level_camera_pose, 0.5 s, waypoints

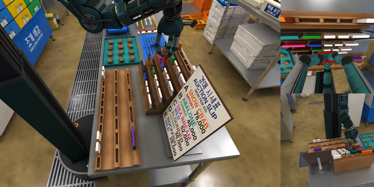R 102 368 550, -4 99 -9, -39 -10 -92, 3, tips 0 -7 150, 6 3 151, -13 8 153. Base. Camera 1411, -2 75 66, 100 3 0
R526592388496599491461490408003t500500500i500500500m500500500 B500500500

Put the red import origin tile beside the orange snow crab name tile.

R546589400495600493462492408010t500513492i478488483m526485482
